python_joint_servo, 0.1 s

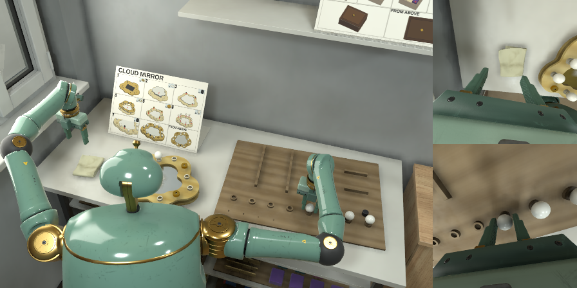R joints 112 108 -77 105 -132 128 -23, 366 -591 39, 0 0 -100, -44 -90 0, 34. L joints 147 28 -125 61 -91 111 -39, 674 269 141, 0 -1 -100, -46 -89 0, 70. Torso joints 103. Base. Camera -585 -162 1163, 76 -7 -65, -7 -100 2
right.servo_j([1.949, 1.886, -1.335, 1.829, -2.311, 2.237, -0.393])
right.gripper.move(0.034)
left.servo_j([2.572, 0.483, -2.188, 1.066, -1.588, 1.933, -0.689])
left.gripper.move(0.070)
torso.move(0.103)
base.move(0.000, 0.000, 0.000)

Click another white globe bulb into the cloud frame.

right.servo_j([1.947, 1.886, -1.333, 1.829, -2.312, 2.239, -0.395])
right.gripper.move(0.024)
